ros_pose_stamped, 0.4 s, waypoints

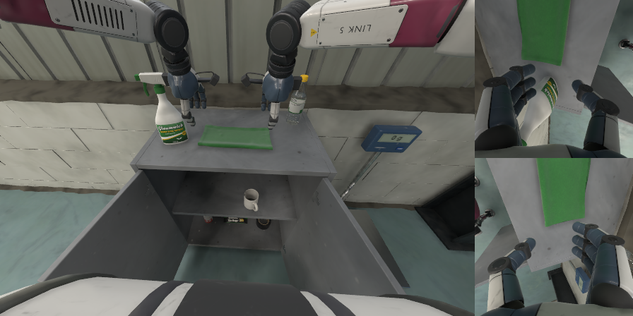R 654 -77 1065, 29 -1 -96, 96 -3 29, 60, tips 0 -40 145, 23 38 147, 0 38 147, -23 38 146. L 659 173 1065, 29 -1 -96, -96 3 -29, 60, tips 0 40 145, 23 -38 147, 0 -38 147, -23 -38 147. Camera 182 5 1318, 72 4 -69, 6 -100 0
right_pose: {position: {x: 0.6539, y: -0.0773, z: 1.0646}, orientation: {x: 0.710, y: 0.689, z: 0.100, w: 0.104}}
right_gripper: {position: 0.0604}
right_thumb: {thumb_x: 0.0000, thumb_y: -0.0399, thumb_z: 0.1450}
right_index: {index_x: 0.0230, index_y: 0.0379, index_z: 0.1469}
right_middle: {middle_x: 0.0000, middle_y: 0.0382, middle_z: 0.1467}
right_ring: {ring_x: -0.0230, ring_y: 0.0385, ring_z: 0.1465}
left_pose: {position: {x: 0.6589, y: 0.1734, z: 1.0652}, orientation: {x: -0.690, y: 0.709, z: -0.103, w: 0.102}}
left_gripper: {position: 0.0603}
left_thumb: {thumb_x: 0.0000, thumb_y: 0.0400, thumb_z: 0.1453}
left_index: {index_x: 0.0230, index_y: -0.0378, index_z: 0.1470}
left_middle: {middle_x: 0.0000, middle_y: -0.0380, middle_z: 0.1466}
left_ring: {ring_x: -0.0230, ring_y: -0.0377, ring_z: 0.1469}

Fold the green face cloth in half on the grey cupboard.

right_pose: {position: {x: 0.6443, y: -0.0765, z: 1.0670}, orientation: {x: 0.711, y: 0.689, z: 0.097, w: 0.101}}
right_gripper: {position: 0.0601}
right_thumb: {thumb_x: 0.0000, thumb_y: -0.0397, thumb_z: 0.1450}
right_index: {index_x: 0.0230, index_y: 0.0382, index_z: 0.1469}
right_middle: {middle_x: 0.0000, middle_y: 0.0380, middle_z: 0.1467}
right_ring: {ring_x: -0.0230, ring_y: 0.0388, ring_z: 0.1463}
left_pose: {position: {x: 0.6498, y: 0.1740, z: 1.0671}, orientation: {x: -0.690, y: 0.710, z: -0.099, w: 0.098}}
left_gripper: {position: 0.0604}
left_thumb: {thumb_x: 0.0000, thumb_y: 0.0398, thumb_z: 0.1453}
left_index: {index_x: 0.0230, index_y: -0.0381, index_z: 0.1470}
left_middle: {middle_x: 0.0000, middle_y: -0.0378, middle_z: 0.1465}
left_ring: {ring_x: -0.0230, ring_y: -0.0386, ring_z: 0.1469}
